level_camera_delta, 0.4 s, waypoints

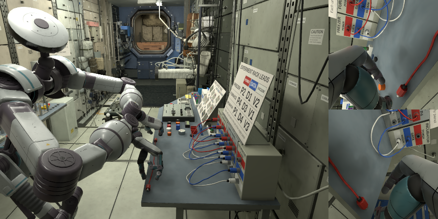R -64 584 840, -2 76 -65, 100 0 -4, 19, tips 22 31 153, 22 86 155, 8 54 93. L -59 584 1291, 5 77 64, -100 0 8, 18, tips 22 -31 153, 23 -85 155, 8 -54 93. Base. Camera 653, 0 32 95, 100 1 0

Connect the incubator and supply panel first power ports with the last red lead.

R489550501500500501501t500499500i500500500m500500500 L500552503500498500499t500501500i500500500m500500500 B500500500
